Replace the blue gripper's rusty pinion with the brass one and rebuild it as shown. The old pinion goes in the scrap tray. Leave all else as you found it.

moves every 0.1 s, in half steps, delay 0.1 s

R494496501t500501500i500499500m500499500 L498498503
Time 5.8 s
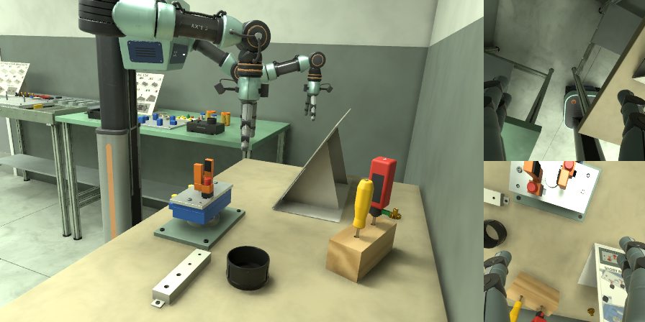C516 R507543459500600500504500600126t500425646i512574647m488574647e430476442 L578553634500600500496500400126t500575645i512426647m488426647e500510638

R494498511500516500500t500509500i500491500m500491500 L482498504504508495500
R495502526500542500500t500512500i500488500m500488500 L459500506509522489500
R494506536500558500500t500511500i500489500m500489500 L440502509510530485500
R494518541498562499500t500508499i500490499m500490499 L432498513512536481500
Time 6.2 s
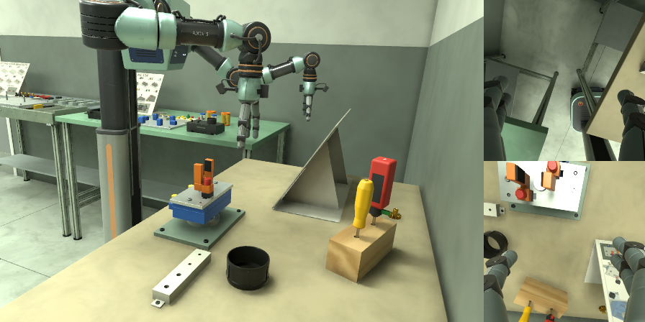C516 R507544462500600501524500597112t500435646i512564647m488564647e430483443 L573553635505600504486505401126t500575645i512426647m488426647e495516637

R491530544498566499500t500507500i500489500m500489500 L426498513512540479500
R487538546500570500500t500506500i500489500m500489500 L422496512511542476500
R487542546500576500500t500506500i500488500m500488500 L418496514510546475500
R483546550500582500500t500507500i500489500m500489500 L411494516508550471500
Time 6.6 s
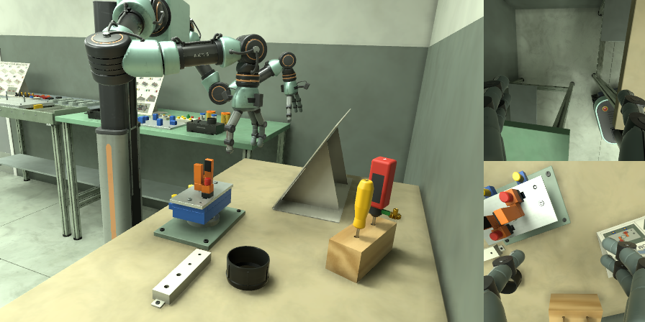C516 R506553473500600500574500568089t500444646i512550647m488550647e430504450 L555552637528596507455520413126t500575645i512426647m488426647e471537636

R480544551500580500500t500508500i500489500m500489500 L408490520506552469500
R478544551500584500500t500508500i500488500m500488500 L408488517505544474500
R475542551500584500500t500508500i500488500m500488500 L418488514501526483500
R474544553500584500500t500509500i500488500m500488500 L433492511499512492500
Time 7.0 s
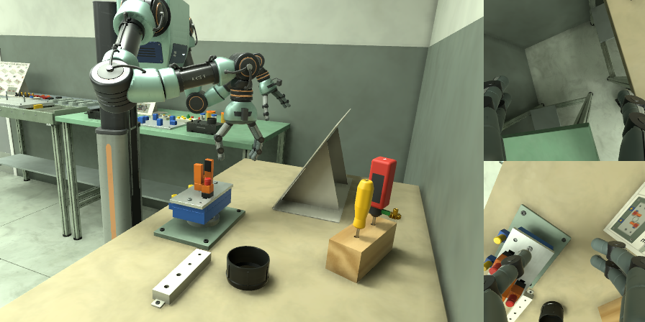C516 R502561482500600500598500520070t500452646i512538647m488538647e428516457 L539550640546589500437533430126t500575645i512426647m488426647e452545644

R473542550500582500500t500509500i500488500m500488500 L453494509498504499500
R474538543500576500500t500509500i500488500m500488500 L471496505
R478532531500560500500t500512500i500489500m500489500
R484522520500540500500t500512500i500494500m500494500
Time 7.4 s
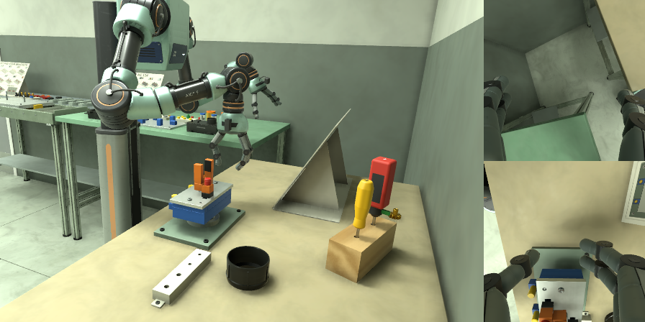C516 R497570492500600500593500464046t500462646i512525647m488525647e423528469 L530549642547588498435533432126t500575645i512426647m488426647e441546654

R491508508500518500500t500512500i500496500m500496500
Rt500509500
Rt500507498i500493498m500493498
Rt500504500i500499500m500499500
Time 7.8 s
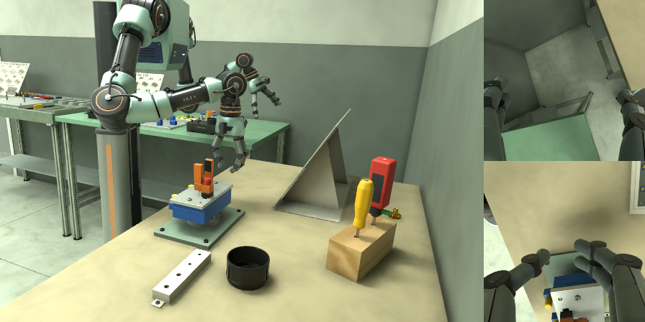C516 R495572494500600500588500452027t500475646i512519647m488519647e420531473 L530549641547588498435533432126t500575645i512426647m488426647e441546654

Rt500505499i500497499m500497499
Rt500511497i500494498m500494498
Rt500502500i500502500m500502500 L496498502
R497496500t500499501
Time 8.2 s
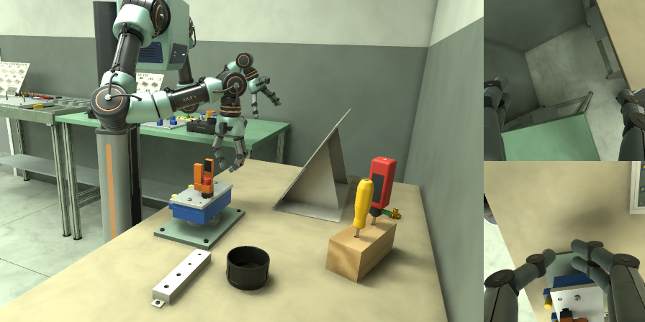C516 R495572494500600500588500452014t500483644i512514645m488514645e420531473 L530549641547588498435533432126t500575645i512426647m488426647e441546654

L496498502
hold
hold
L499498502
R499492502e501496506 L499490502e503492500
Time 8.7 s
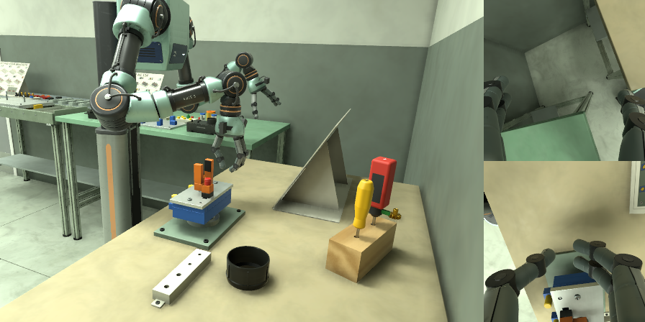C516 R495572493500600500588500452021t500480646i512518646m488518646e420531473 L530549642547588498435533432126t500575645i512426647m488426647e440546654

R499478502e501484506 L499478502e503480500
R497464500e500468503 L499464502e501466498
R497452500e501458498 L497454500e504458501
R497442500e504454495 L497444500e510456500
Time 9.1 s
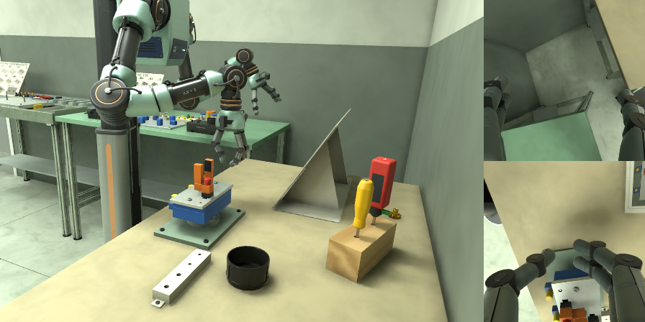C516 R495567494500600500588500452021t500480646i512519646m488519646e421527473 L530544642547588498435533432126t500575645i512426647m488426647e441542654

R497448500e502456497 L499448502e507456501
R497458500e500460503 L499456502e503458500
R499458502e499462504 L497460500e500458500
R499458502e500462503 L496460502e500458500
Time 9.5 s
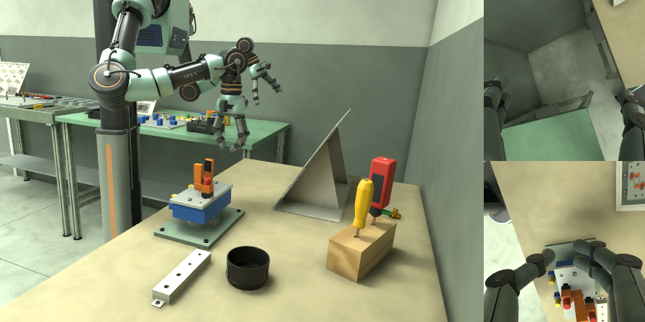C516 R495556494500600500588500452021t500480646i512519646m488519646e421517472 L530533642547588498435533432126t500575645i512426647m488426647e442533655

R497456500e502460501 L496458502e503460500
R497458500e499460502 L499458502e503460500
R497458500e500462503 L499458502e501458498
R497458500e500460503 L499458502e501458498
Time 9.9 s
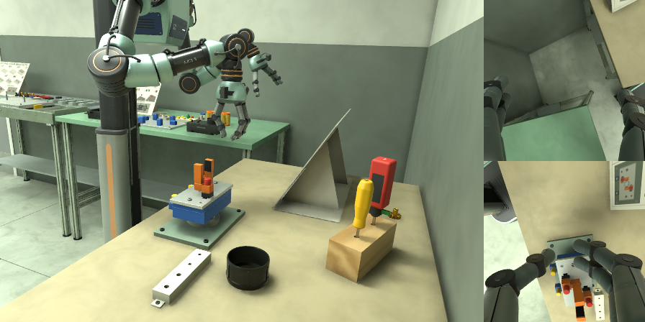C516 R495547494500600500588500452021t500480646i512519646m488519646e421508472 L530524642547588498435533432126t500575645i512426647m488426647e442524655

R497460500e499462504 L497458500e500458497
R497468500e497466510 L497468500e494460498
R497480500e497478510 L497480500e491472498
hold
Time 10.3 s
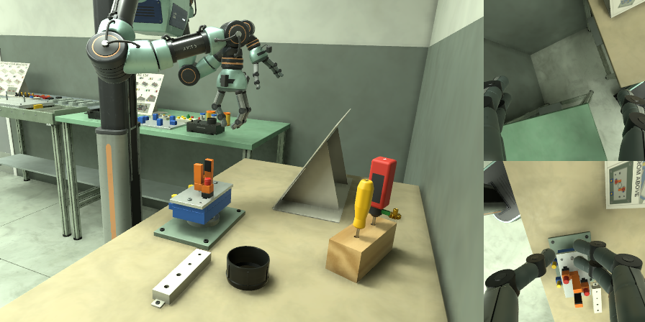C516 R495540494500600500588500452021t500480646i512519646m488519646e421500473 L530517642547588498435533432126t500575645i512426647m488426647e441515654

hold
hold
L499498502
hold
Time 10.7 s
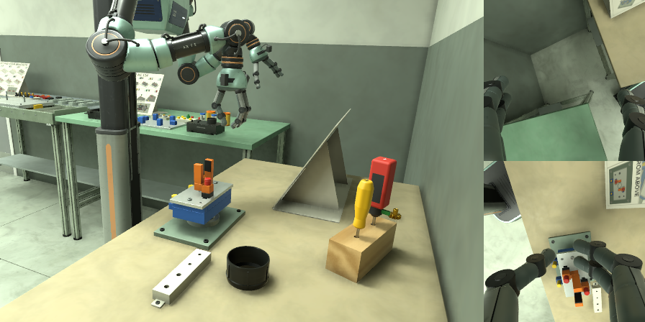C516 R495540494500600500588500452021t500480646i512519646m488519646e420499473 L530517642547588498435533432126t500575645i512426647m488426647e440514654

B498497501
B494488502
B487475504
B481462507
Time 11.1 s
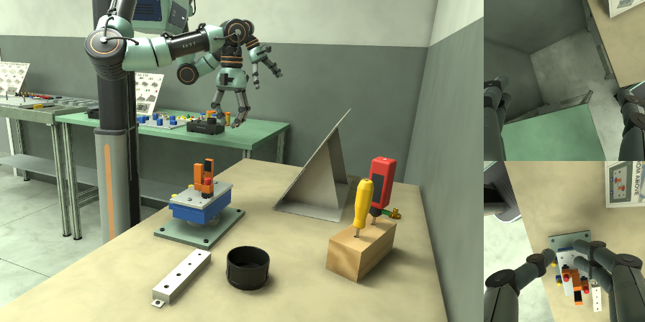C516 R494539492500600500588500453021t500480646i512519646m488519646e419498471 L528517641547588498435532431126t500575645i512426647m488426647e439514653

B475452509
B473448509
B473447509
B475450509
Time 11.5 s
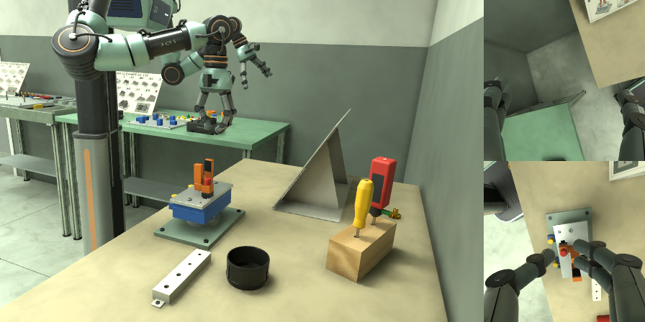C516 R484540472500600500589500455021t500480646i512519646m488519646e411498452 L514516621547588499437533430126t500575645i512426647m488426647e427514634

B478457508
B483467506
R503496510 B489479504
hold
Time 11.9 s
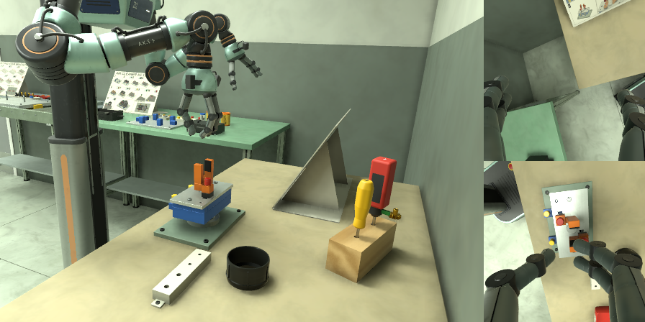C516 R477540456500600501590500457021t500480646i512519646m488519646e404499433 L504516606547588501439533428126t500575645i512426647m488426647e414514616

hold
R501498508497500500500
R501498506
hold
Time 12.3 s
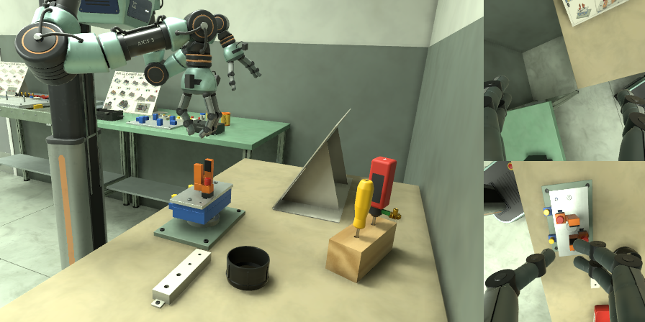C516 R478540458500600500590500457021t500480646i512519646m488519646e404499433 L504517608547588500439533428126t500575645i512426647m488426647e414514616

hold
hold
hold
hold
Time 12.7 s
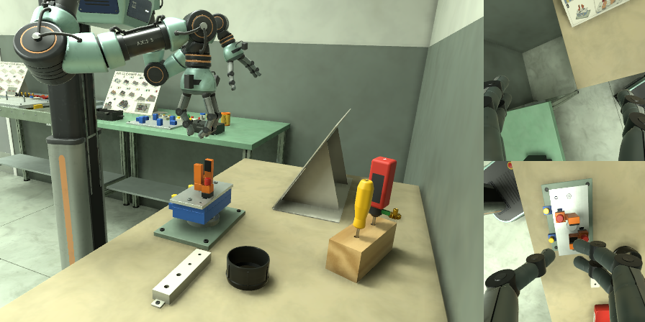C516 R477540457500600500590500457021t500480646i512519646m488519646e404499433 L504516606547588501439533428126t500575645i512426647m488426647e414514615

hold
R501504506500534500500
R501510508500566500500
R503510512500580500500
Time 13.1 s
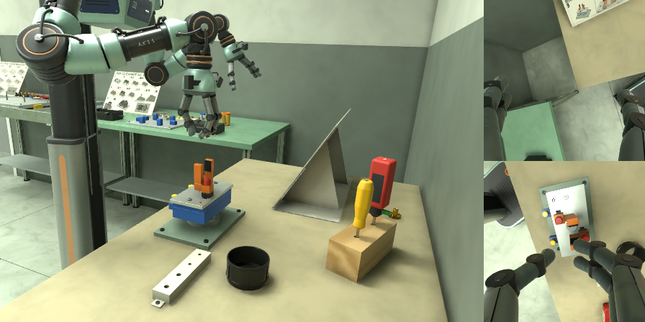C516 R478541458500600500582500443021t500480646i512519646m488519646e404500434 L504517607547588500439533428126t500575645i512426647m488426647e414514615

R503508515498582499500
R504506518498582499500
R505504519500582500500
R505508517500582500500
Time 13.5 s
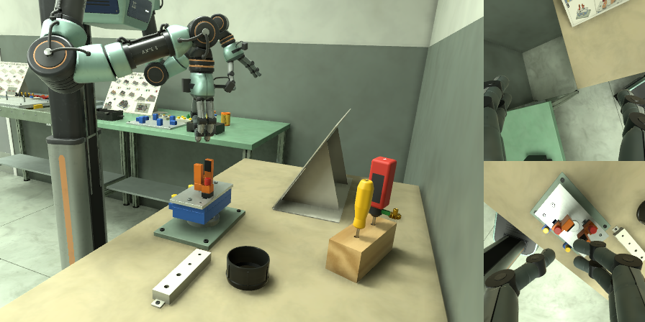C516 R479543461500600500535500406021t500480646i512519646m488519646e404505441 L504517607547588500439533428126t500575645i512426647m488426647e414514615

R503512515500582500500
R501514511500582500500
R499516507498584499500
R499518504498582499500
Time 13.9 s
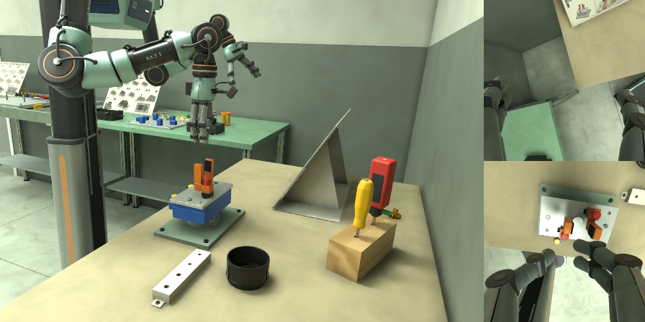C516 R480546464499600500474500403021t500480646i512519646m488519646e405508448 L504517607547588500439533428126t500575645i512426647m488426647e414514615

R498518503500578500500
R499516502500568500500
R497516500498556499500
R497508500498532499500
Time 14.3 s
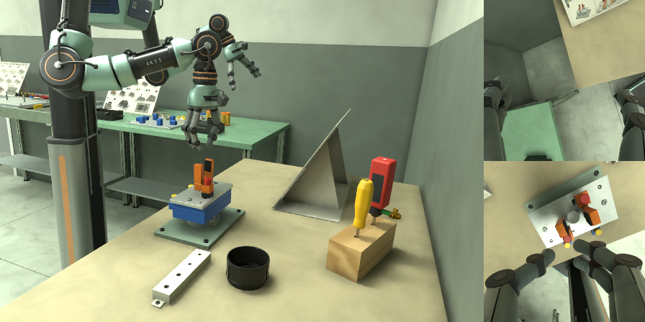C516 R480550464499600500428499431021t500480646i512519646m488519646e404509451 L504517607547588500439533428126t500575645i512426647m488426647e414514615

R497502500501512498500
hold
R498498499500500500500
hold
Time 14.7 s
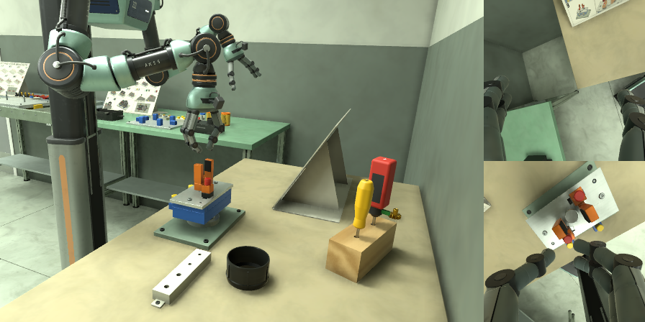C516 R480551464500600500421500438021t500480646i512519646m488519646e403509451 L504517607547588500439533428126t500575645i512426647m488426647e414514615

R499500502
R493514502
R490530503
R492540501
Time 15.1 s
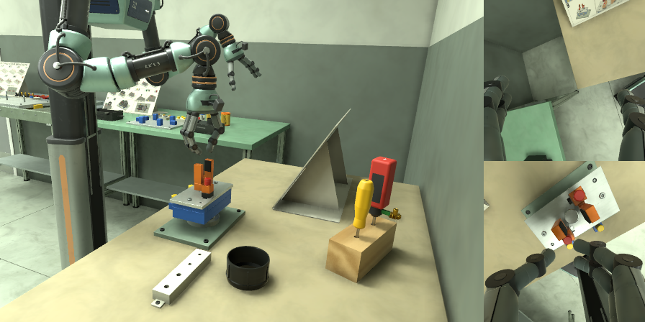C516 R480553464500600500421500438021t500480646i512519646m488519646e403510452 L504517607547588500439533428126t500575645i512426647m488426647e414514615

R497544500
R498540499
R497536500
R497530500
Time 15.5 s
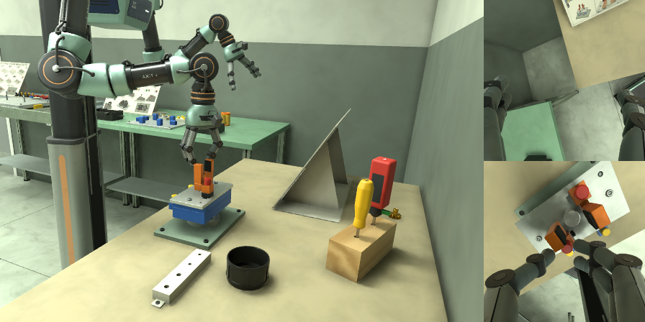C516 R479562464499600500421500438021t500480646i512519646m488519646e401511455 L504517607547588500439533428126t500575645i512426647m488426647e414514615

R497522500
R499512502
hold
hold
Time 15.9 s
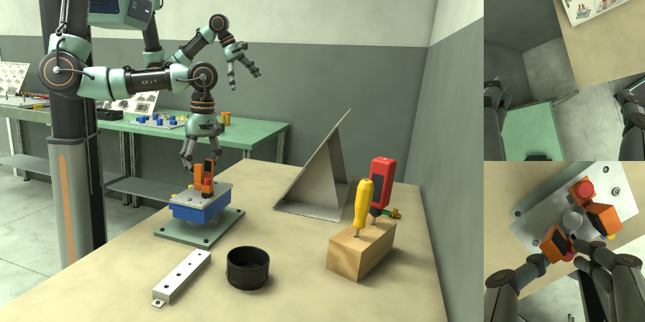C516 R479567464500600500421500438021t500480646i512519646m488519646e400511458 L504517607547588500439533428126t500575645i512426647m488426647e414514615

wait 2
Rt500504500i500497500m500497500
Rt500505500i500496500m500496500
Rt500505500
Rt500505500i500496500m500496500
Rt500505500i500496500m500496500
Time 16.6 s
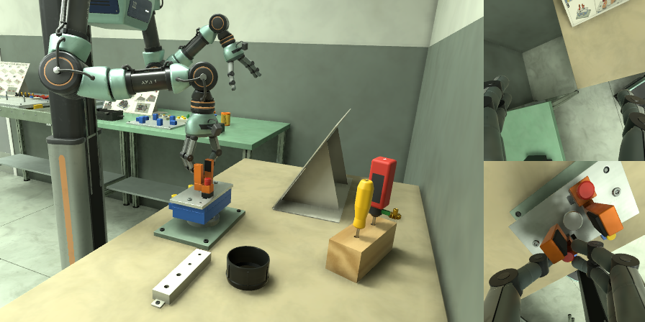C516 R479566464500600500421500438014t500484646i512516646m488516646e400511458 L504517607547588500439533428126t500575645i512426647m488426647e414514615

Rt500505500i500496500m500496500
Rt500505500i500496500m500496500
Rt500503498i500499499m500499499
Rt500508496i500495498m500495498
Rt500513493i500491496m500491496
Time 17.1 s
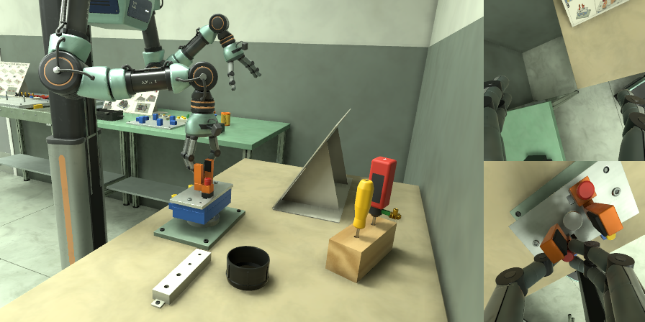C516 R479566464500600500421500438007t500488646i512513647m488513647e400511458 L504517607547588500439533428126t500575645i512426647m488426647e414514615

Ri500490496m500490496
Rt500512494i500490496m500490496
hold
hold
R497484500
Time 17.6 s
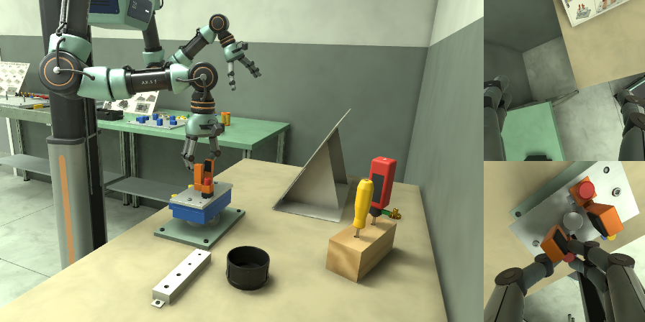C516 R479567464500600500421500438005t500490645i512512646m488512646e400511458 L504517607547588500439533428126t500575645i512426647m488426647e414514615

R497470500
R498460499
R500452500500496500500
R507432495500478500500
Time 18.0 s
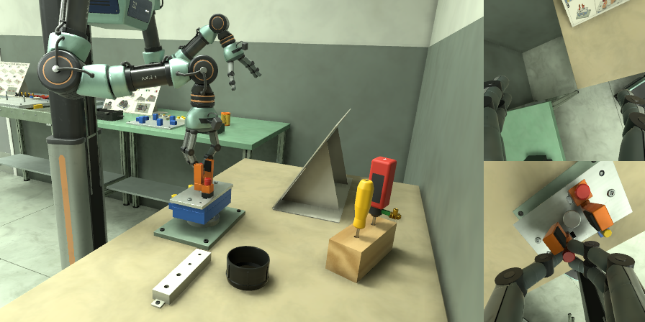C516 R479562464500600500421500438004t500490644i512512646m488512646e400511456 L504517607547588500439533428126t500575645i512426647m488426647e414514615

R520420488500456500500
R546462470500438500500
R569522455500426503500
R574564451500422503500
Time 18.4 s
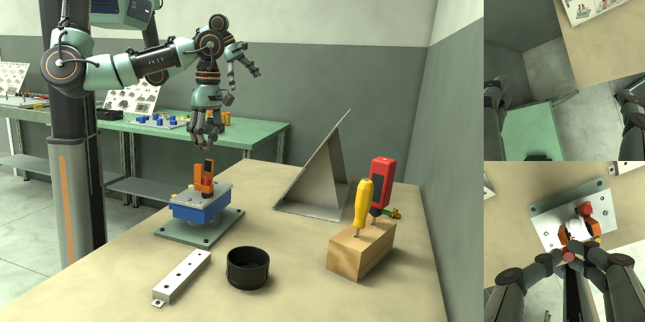C516 R484549461500600500443500418004t500490644i512512646m488512646e408509449 L504517607547588500439533428126t500575645i512426647m488426647e414514615

R569582457500420500500
R561594461500418497500
R556598465500418497500
R550602468500420497500
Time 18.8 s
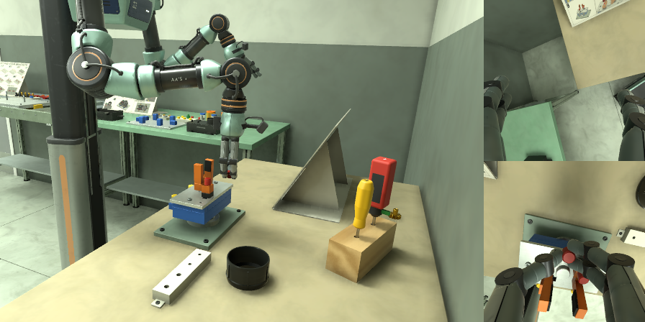C516 R500566451499600500497500400004t500491644i512512646m488511646e421509452 L504517607547588500439533428126t500575645i512426647m488426647e414514615

R543598475500426497500
R529586482500438497500
R517572488498448499500
R505552497498468499500
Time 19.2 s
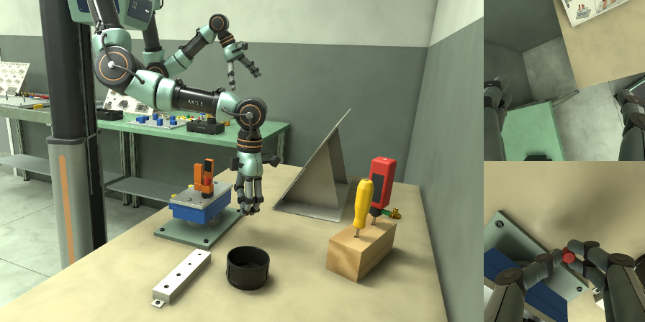C516 R509587445499600500549501413004t500491644i512512646m488511646e434507457 L504517607547588500439533428126t500575645i512426647m488426647e414514615

R500536500498486499500
R497526500500496497500
R499520502
R496512502
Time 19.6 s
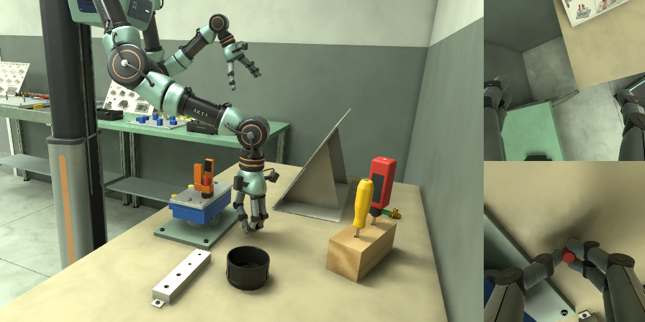C516 R511596444499600500562500421004t500491644i512512646m488511646e439506459 L504517607547588500439533428126t500575645i512426647m488426647e414514615

hold
R499498502t500510496i500489496
hold
Rt500508497i500492497m500494498
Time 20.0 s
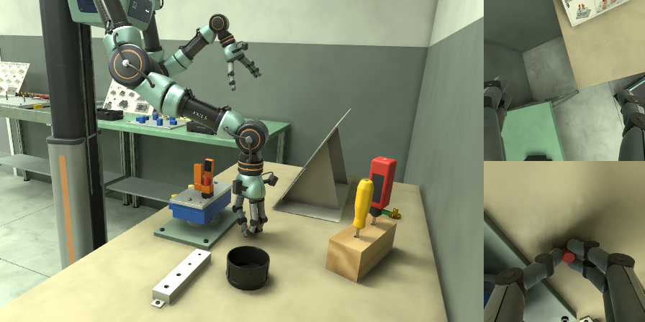C516 R510598445500600500562500421004t500491644i512512646m488511646e439505460 L504517607547588500439533428126t500575645i512426647m488426647e414514615

Rt500503499i500498499m500498499
Rt500500499i500501500m500501500
Rt500498499i500503500m500503500
Rt500497500i500503500m500503500
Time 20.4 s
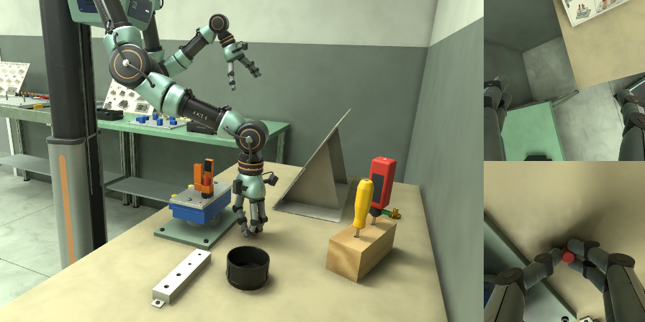C516 R510598445500600500562500421006t500490645i512513646m488511646e440505460 L504517607547588500439533428126t500575645i512426647m488426647e414514615

Rt500496500i500504500m500504500
Rt500493500i500506500m500506500
Rt500494500i500505500
Rt500495501i500502501m500503501
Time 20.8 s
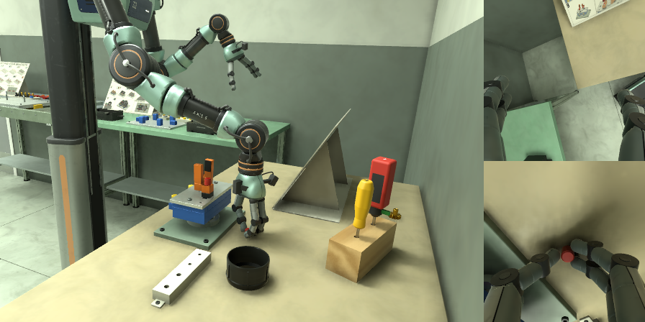C516 R510598445500600500562500421014t500485644i512517646m488516646e440505460 L504517607547588500439533428126t500575645i512426647m488426647e414514615

hold
R497494500
R497478500500498500500
R498456499500492500500
